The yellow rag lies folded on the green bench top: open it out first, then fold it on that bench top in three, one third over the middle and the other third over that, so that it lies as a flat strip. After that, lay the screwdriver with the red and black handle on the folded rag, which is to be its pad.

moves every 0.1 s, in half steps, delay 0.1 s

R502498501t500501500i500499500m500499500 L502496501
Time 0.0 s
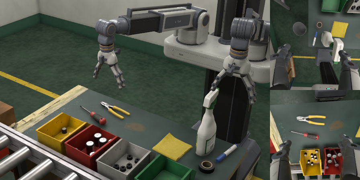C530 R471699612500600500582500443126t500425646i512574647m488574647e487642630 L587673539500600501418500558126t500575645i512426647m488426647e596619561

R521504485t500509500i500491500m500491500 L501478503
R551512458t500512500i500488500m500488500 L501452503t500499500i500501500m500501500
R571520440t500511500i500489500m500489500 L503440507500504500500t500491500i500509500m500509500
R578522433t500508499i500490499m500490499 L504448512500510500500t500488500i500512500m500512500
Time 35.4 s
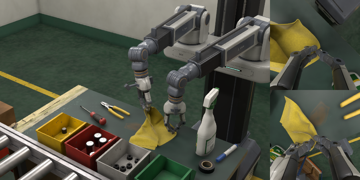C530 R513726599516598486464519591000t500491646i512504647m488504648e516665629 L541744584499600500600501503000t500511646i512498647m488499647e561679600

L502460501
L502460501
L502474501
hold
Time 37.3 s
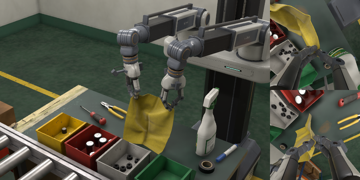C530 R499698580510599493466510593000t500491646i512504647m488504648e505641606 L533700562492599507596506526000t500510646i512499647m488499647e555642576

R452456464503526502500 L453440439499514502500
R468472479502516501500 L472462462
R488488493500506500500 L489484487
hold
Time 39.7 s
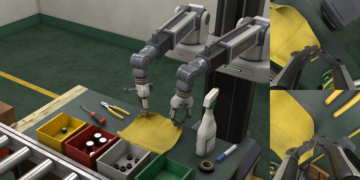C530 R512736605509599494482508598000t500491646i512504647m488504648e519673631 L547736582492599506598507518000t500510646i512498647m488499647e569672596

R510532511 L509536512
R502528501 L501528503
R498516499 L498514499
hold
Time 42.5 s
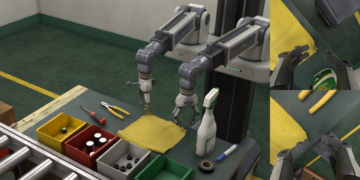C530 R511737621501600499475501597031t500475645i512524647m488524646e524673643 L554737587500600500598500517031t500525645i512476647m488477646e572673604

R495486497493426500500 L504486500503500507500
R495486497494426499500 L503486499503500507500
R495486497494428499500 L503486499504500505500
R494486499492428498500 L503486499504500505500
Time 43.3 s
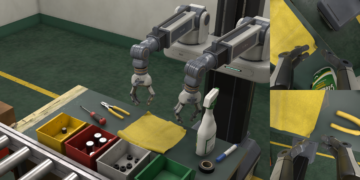C530 R509732620507599492404508527032t500475645i512524647m488524646e519669645 L555732586493600506598506518031t500525645i512476647m488477646e576669601

R498490496496428500500 L502490501
R500492496496426502500 L502492501
R503494495495426504500 L501494503
R506494494497426505500 L501494503
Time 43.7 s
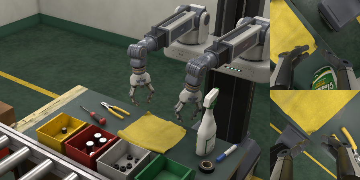C530 R508730619510599493403508475032t500475645i512524647m488524646e517668643 L555730586491599507598507518031t500525645i512476647m488477646e577668600

R509496493497428505500 L498496503498500499500
R509498493499428506500 L498498503497500498500
R510500495498426508500 L496498502495500497500
R511500493498426508500 L498500503495500497500
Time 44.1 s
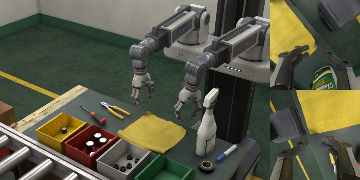C530 R510730617509600497428504431032t500475645i512524647m488524646e518668641 L555730587493600505598506518031t500525645i512476647m488477646e577667601

R511500493498428508500 L497500505496500495500
R511498493498428508500 L497500505496500495500
R512498496498428508500 L496498502496500495500
R510500495498428508500 L498500503496500495500
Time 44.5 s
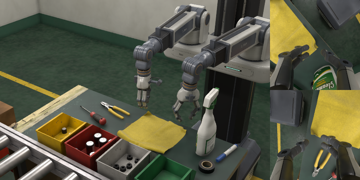C530 R512730616504600498472499404032t500475645i512524647m488524646e522668639 L554730587496600502598504517031t500525645i512476647m488477646e575668603

R510500495498426508500 L497500505496500495500
R510500495499442506500
R505498499498470503500
R502498501500492500500
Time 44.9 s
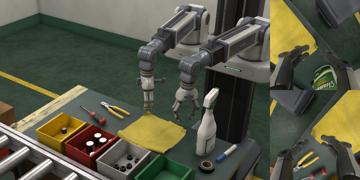C530 R514731614500600498517498401032t500475645i512524647m488524646e525668638 L554731588498600500598502517031t500525645i512476647m488477646e573668605

hold
hold
R508520495 L495520497
R515542490 L489542491
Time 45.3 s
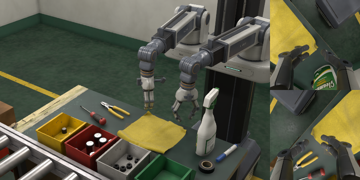C530 R514731614501600498518498402032t500475645i512524647m488524646e525668638 L553731588498600500598502517031t500525645i512476647m488477646e573668605

R518552490 L487554490
R514546492 L489548491497500501500
R510534495 L494536494
R507524497 L497524498
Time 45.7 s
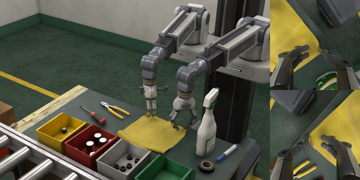C530 R517742612501600498518498402032t500475645i512524647m488524646e527676636 L551742585498600499598502517031t500525645i512476647m488477646e570676603

R503518499 L500516500
R502516501 L502516501
R502510501 L502510501
hold
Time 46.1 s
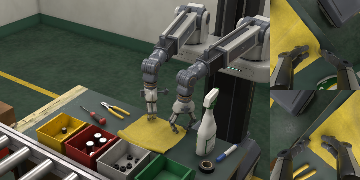C530 R517744612500600498518498402032t500475645i512524646m488524646e528679635 L551745585498600499598502517031t500524645i512476646m488476646e570679603

Lt500501501
Rt500503500i500497500m500497500
Rt500507499i500494499m500494499
R500508500t500509498i500493498m500493498 L500506500
R500506500 L500504500t500498501i500504500m500504500
Rt500508498i500495499m500496499 Lt500496501m500505500
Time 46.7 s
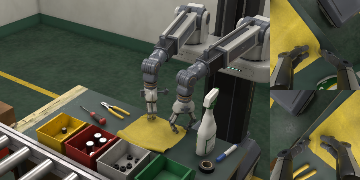C530 R517744612500600498518498402026t500477644i512520646m488520646e528679635 L551745585499600499598502517031t500524645i512476646m488476646e570679602

Rm500497500 Li500505500
R501502498t500505499 Lt500495500i500505500m500505500
Ri500498500m500498500 Lt500495500i500504500m500505500
Rt500503500i500498500m500497500 Lt500494500i500505500m500505500
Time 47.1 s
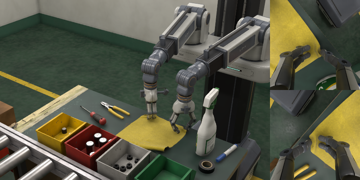C530 R517745612500600498518498402015t500484643i512516644m488516644e528679635 L551745585499600499598501517025t500523646i512480646m488481646e570679602

Ri500497500 Li500505500m500505500
Lt500494499m500505500
Rt500502500i500497500m500497500 Lt500493499i500505500m500505500
Li500505500m500505500
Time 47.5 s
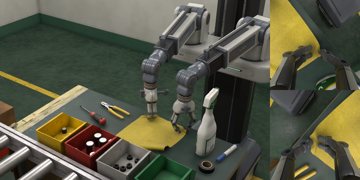C530 R517745612501600498518498402010t500487643i512514644m488514644e528679635 L551744585499600499598501517019t500522646i512486646m488487647e570679602

Rt500502500i500498500 Li500505500m500505500
Rt500502500i500498500m500498500 Lt500493499i500505500m500505500
Ri500498500m500498500 Li500505500m500505500
Rt500502500i500498500m500498500 Lt500493499i500505500m500505500
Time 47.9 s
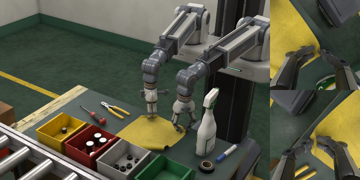C530 R517745612501600498518498402007t500489643i512512644m488512644e528679635 L551744585499600499598501517011t500520646i512491647m488492647e570679602

Ri500498500m500498500 Lt500493499i500505500m500505500
Rt500502500i500498500m500498500 Li500505500m500505500
Ri500497500m500498500 L497506501t500494500i500506500
Rt500502500m500498500 Lt500495500
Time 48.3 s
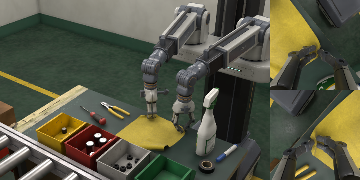C530 R517745612501600498518498402004t500490643i512511644m488511644e528679635 L551745585499600499598502517001t500515646i512496647m488498647e570679602

Ri500497500m500497500 Lt500495500i500500499
Ri500497500 Lt500493499i500500499
Rt500502500m500497500 Lt500493499
Ri500497500 Lt500493499
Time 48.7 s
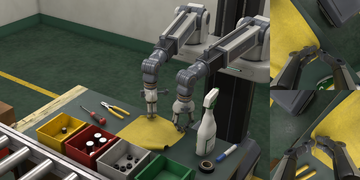C530 R517745612501600498518497402000t500492643i512510645m488509645e528679635 L551744585498600499598502517000t500511646i512496647m488498648e570679602

Ri500497500m500497500 Lt500493499
Rt500502499i500496499 Lt500492499
Rt500503499m500496499
Ri500496499 Lt500491499i500501500
Lt500493497i500503499m500506497
Lt500490495i500506498m500508496
Lt500487493i500509496m500511495
hold
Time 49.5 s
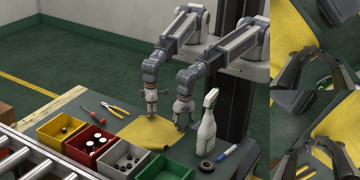C530 R517745612501600497518497402000t500493643i512509645m488508645e528679635 L551744585499600499598501517000t500509647i512496647m488497648e570679602

hold
Ri500496499
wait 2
R498480499 L497484498
R497462498 L495466497
R497466498 L497468498
